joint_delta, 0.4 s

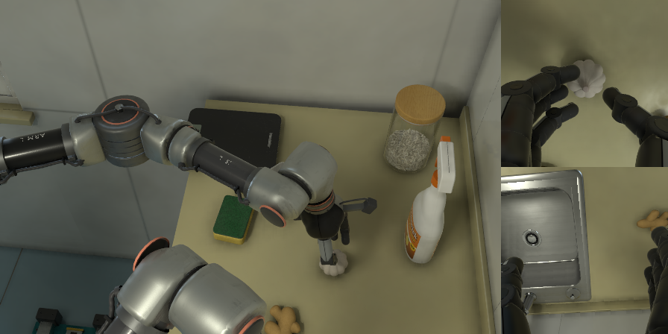R joints 108 -1 -71 51 93 -115 -34, 669 -33 292, 0 0 -100, 0 100 0, 126, tips 0 -75 145, 23 74 147, 0 74 147, -23 74 147. L joints 90 28 -84 59 80 -83 120, 801 325 78, 25 -1 -97, 0 -100 0, 35, tips 0 28 144, 23 -14 146, 0 -25 147, -23 -13 145. Torso joints 653. Base. Camera 745 -284 1101, -9 60 -79, 99 12 -2

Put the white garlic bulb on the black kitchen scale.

R500501500502500500501500 L485501499502493511502486t500493501i500507501m500509500r500507501 B500500500
